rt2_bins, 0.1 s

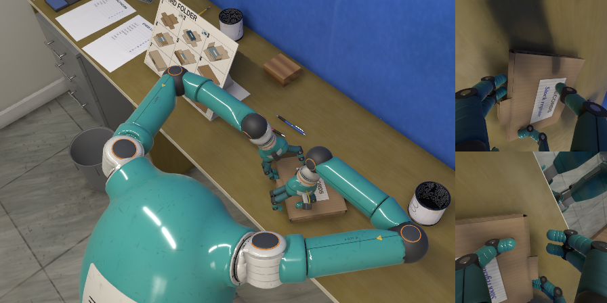R 354 -129 43, -23 22 -95, -69 65 32, 44, tips 0 -32 130, 12 30 131, -12 30 131. L 470 -50 50, 28 -33 -90, 73 -54 42, 79, tips 0 49 146, 12 -47 147, -12 -48 147. Base. Camera -272 -508 1302, 43 42 -80, 62 -78 -7

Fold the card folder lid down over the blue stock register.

0 128 128 128 128 128 128 164 128 128 128 128 128 128 128 128 128 128 127 127 128 128 128 95 128 128 128 128 128 128 128 128 128 128 128 128
